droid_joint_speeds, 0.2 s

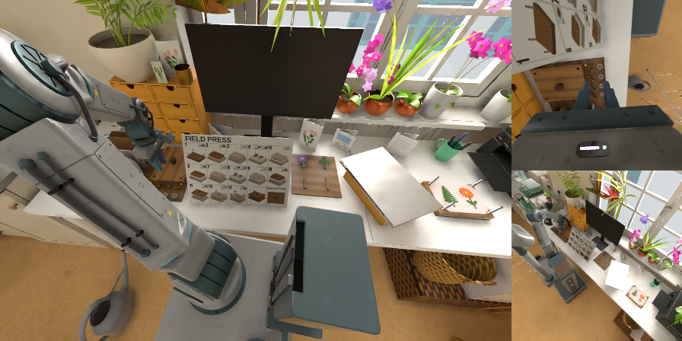R joints 12 22 -41 119 20 46 -69, 345 -308 222, 0 0 -100, -6 100 0, 24. Torso joints 506. Base. Head -80 53. Camera -66 77 774, 10 -60 -79, -99 -17 0

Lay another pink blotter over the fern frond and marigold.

[-0.02, 0.44, 0.23, -0.63, 0.17, 0.23, 0.26, 0.78, 0.000, 0.002, 0.000, 0.00, 0.00, 0.00]
